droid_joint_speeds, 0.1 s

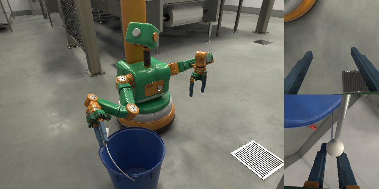R joints 71 8 67 113 3 -114 -13, 440 -424 348, 95 -10 -28, 28 61 74, 18. L joints 120 62 -84 119 119 -110 63, 277 207 289, 0 0 -100, 0 100 0, 80. Torso joints 16. Camera 1009 -536 893, -76 39 -52, 48 88 -4

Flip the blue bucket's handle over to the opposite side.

[-0.01, 0.11, 0.56, -0.16, 0.27, 0.00, 0.03, 0.82, 0.00, 0.00, 0.00, 0.00, 0.00, 0.00, 0.00, 0.00, 0.000]
